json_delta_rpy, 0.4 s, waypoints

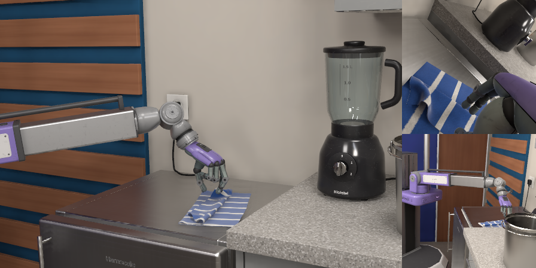R 901 -48 895, 0 0 -100, 80 -59 0, 29, tips 15 25 122, 24 70 123, 6 70 123, -8 32 78, -18 32 70. Camera 486 -1565 1332, 24 95 -18, 97 -25 -2

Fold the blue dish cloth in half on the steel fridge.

{"arm": {"position": {"x": -3.4, "y": 2.5, "z": -25.8}, "rotation": {"roll": 0.0, "pitch": 0.1, "yaw": -1.0}, "thumb": {"thumb_x": -0.1, "thumb_y": 0.1, "thumb_z": 0.0}, "index": {"index_x": 0.0, "index_y": 0.1, "index_z": 0.0}, "middle": {"middle_x": 0.0, "middle_y": -0.1, "middle_z": 0.0}, "ring": {"ring_x": -0.1, "ring_y": -0.8, "ring_z": -0.9}, "little": {"little_x": 0.2, "little_y": -0.1, "little_z": 0.7}}}
